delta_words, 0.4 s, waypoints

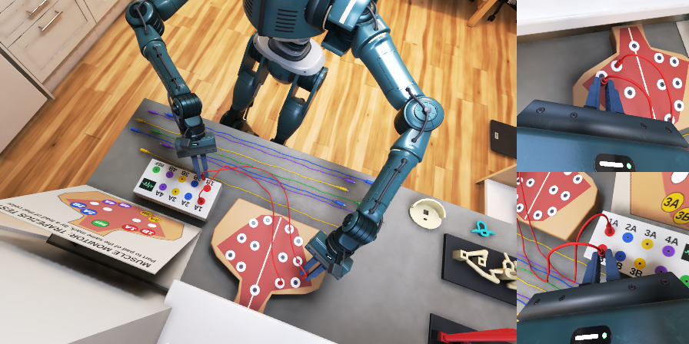R -123 744 310, 14 78 -61, -97 0 -23, 11. L 181 751 26, -44 78 -45, -70 1 71, 11. Base. Camera 1632, 6 92 40, 100 -6 0

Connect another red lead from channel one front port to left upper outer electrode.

R right 8 down 9 near 18 tipnear 1 close 11 L left 15 down 8 near 16 ccw 1 tipleft 1 close 11 B500500500
